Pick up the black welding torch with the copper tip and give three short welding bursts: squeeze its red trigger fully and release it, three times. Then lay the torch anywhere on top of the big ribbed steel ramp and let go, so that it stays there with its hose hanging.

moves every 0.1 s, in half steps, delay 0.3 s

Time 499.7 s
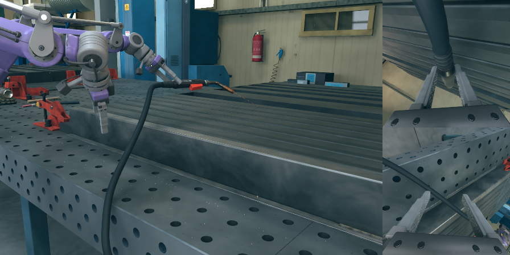C512 R434546486488579560458441569071e345471422 L486533609573567515443546568036e359486536

R524530502484472481500 L514498510503504497500
R524528502486472482500 L515528481501514496500
R524528502489472480500 L519550458501522496500
R526528503489472480497 L523562446501528498500
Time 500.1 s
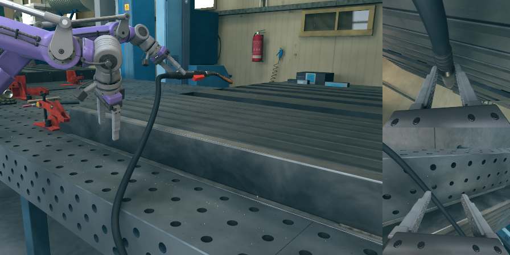C512 R440554486487588545435458563067e352474426 L490524619571567522437545564036e365492541

R526530503489472479507 L526570443499532498500
R528530505491472479500 L527574443499532498500
R528528503494472478500 L524570446498528499500
R528524503494472478497 L521562452498524501500
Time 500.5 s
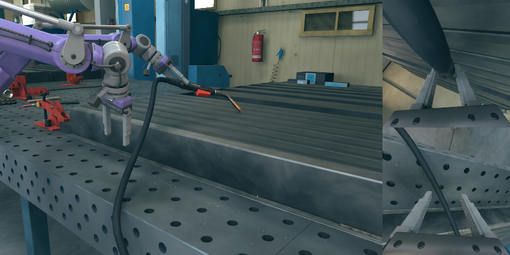C512 R446560487491593535418473551064e357477429 L495535610575565510450547573035e365493540

R526524503495472478507 L518556461499522502500
R524524504497474481500 L516552471499518502500
R520520503498480485500 L511544476499514502500
R514514502499488489500 L507536481499512502500
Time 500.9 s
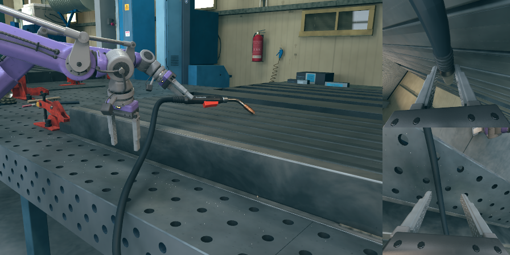C512 R451566488500596529406490533064e359479431 L500549599577564494465549579035e369496541

R506506500500494494500 L503522488
L501510496501504504500
hold
hold
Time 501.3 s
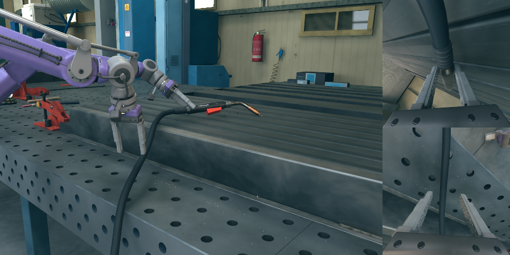C512 R455570488505596528402499521061e361480432 L502557595576564487471551581035e372500543

R502500501
L500500500
hold
hold
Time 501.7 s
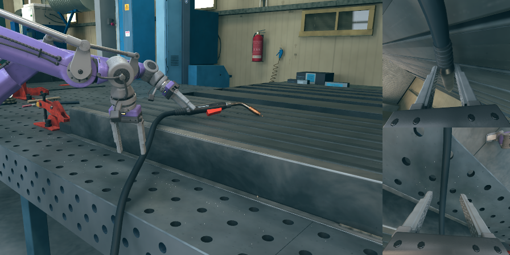C512 R455570488506596528402500520061e361480432 L502558595575564486472551581035e372501543

hold
hold
hold
hold
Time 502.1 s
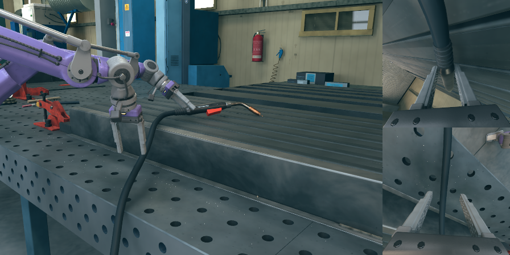C512 R455570488506596528402500520061e361480432 L502558595575564485472551581035e372501543

hold
hold
R504520507502500499495
R509542515506500500491
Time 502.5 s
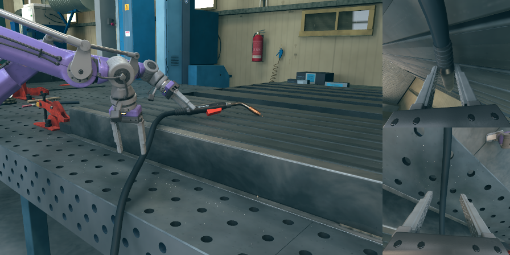C512 R455570488506596528402500520061e361480432 L502558595575564485472551581035e372501543

R511558521506498500500
R513564522507498498500
R509556519
R505540514
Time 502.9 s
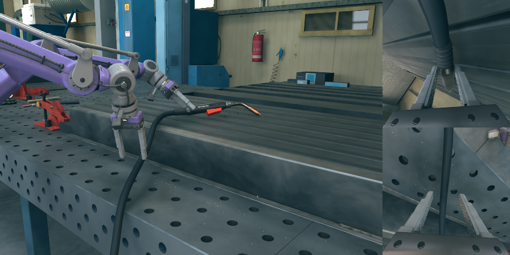C512 R456576490506595531402500520052e363481433 L502558595575564485472551581035e372501543

R502522509
hold
hold
R500500500500500500460
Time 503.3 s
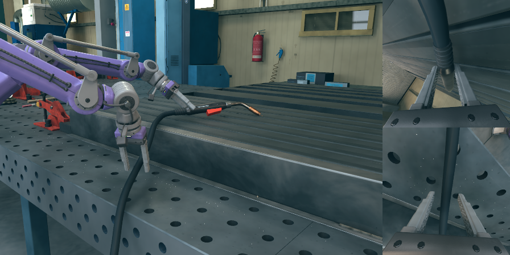C512 R458587494507594533402501519052e368486436 L502558595575564485472551581035e372501543

R500500500500500500460
R500500500500500500460
R500500500500500500460
R500500500500500500467
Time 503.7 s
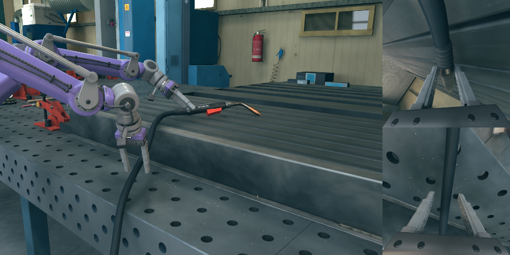C512 R458587494507594533402501519052e369486436 L502558595575564485472551581035e372501543

hold
hold
hold
L500498500500500500500
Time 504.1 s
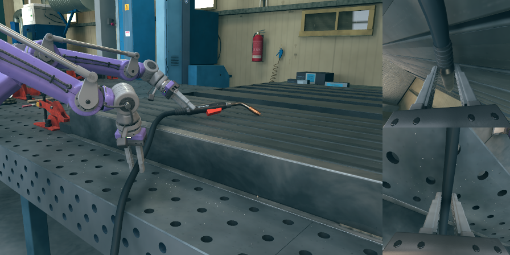C512 R458587494507594533402501519020e369486436 L502558595575564485472551581035e372501544

hold
hold
hold
L502502501502500501514
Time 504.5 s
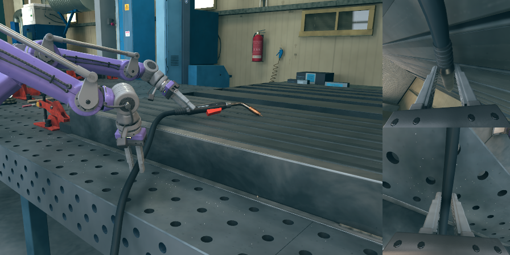C512 R458587494507594533402501519020e369486436 L502558595575564485472552581035e372501544

L502502501502500501510
hold
hold
L500500500504500501517
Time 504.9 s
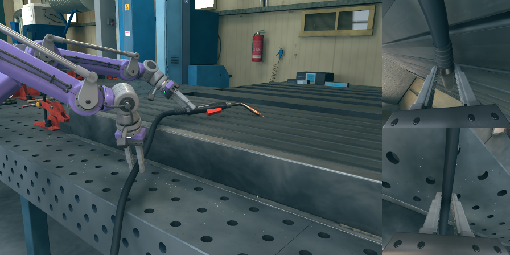C512 R458587494507594533402501519020e369486436 L502558595575564484473552581035e372502544

L498500501
L494494500504500501500
L484478504
L474460504501500502500
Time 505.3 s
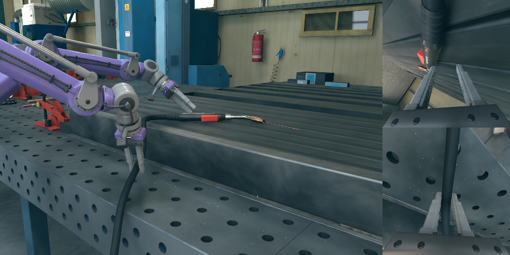C512 R458587494507594533402501518020e369486436 L502558595575564485473551582049e373502544

L463446500501500504500
L452442495504502507504
L439442488509506515500
L433444480511508521503
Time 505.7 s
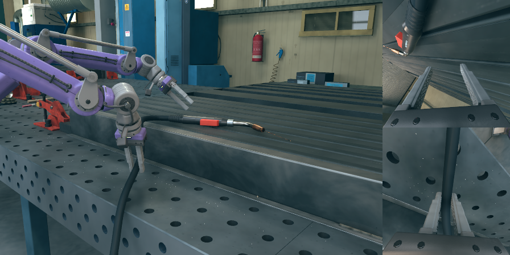C512 R458587494507594533402501518020e369486436 L498552595574566486472549582062e370498542

L432448476512508526500
L438458477512508524500
L453470483509506519500
L470480490505504512500
